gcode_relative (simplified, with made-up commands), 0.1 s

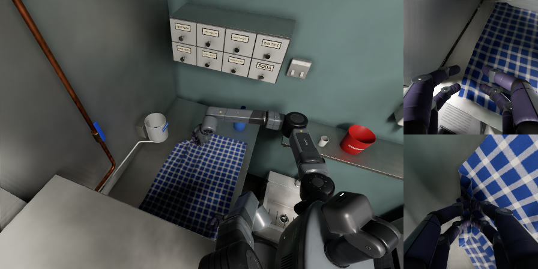R 669 -531 29, 34 -25 -91, -74 53 -42, 0, tips 22 -10 177, 22 8 177, -22 9 177, -22 -9 177. L 391 -21 61, 56 25 -79, 38 -92 -2, 44, tips 22 32 176, 22 -31 176, -22 -32 176, -22 32 176. Camera 364 235 1078, 22 -60 -77, -93 -36 1

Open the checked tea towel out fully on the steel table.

T1 G91 G1 X3.7 Y-2.9 Z-0.6 A1.2 B1.6 C0.0 S0.3
T2 G91 G1 X0.0 Y0.0 Z0.0 A0.0 B0.0 C0.0 S44.2
